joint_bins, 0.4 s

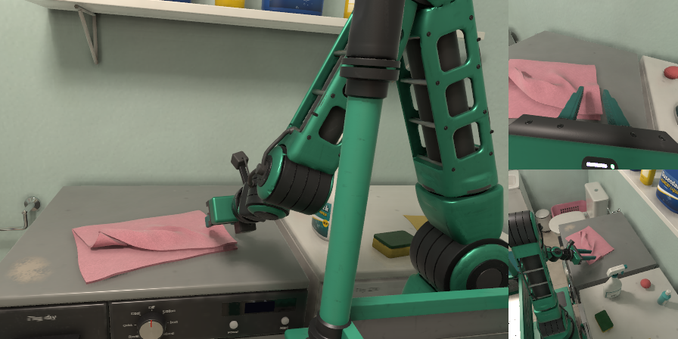R joints -87 16 2 146 57 -1 69, 560 301 911, 83 17 -54, 20 -98 0, 47. Camera -219 408 1266, 94 -21 -28, -20 -98 7

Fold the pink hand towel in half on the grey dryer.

140 100 127 116 108 148 87 105
